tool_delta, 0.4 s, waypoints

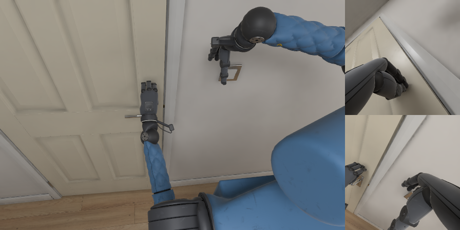R 169 414 554, 0 100 0, -13 0 99, 96, tips 17 -13 122, 29 106 124, 6 107 125, -18 107 121. L -54 616 679, -10 17 98, 2 99 -17, 0, tips 15 -48 121, 24 -51 124, 6 -51 124, -13 -52 121. Camera 1777, 4 76 65, 100 -5 0

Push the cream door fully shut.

R500500500 L499499512499498500500t507468480i498520489m500512493r500500500
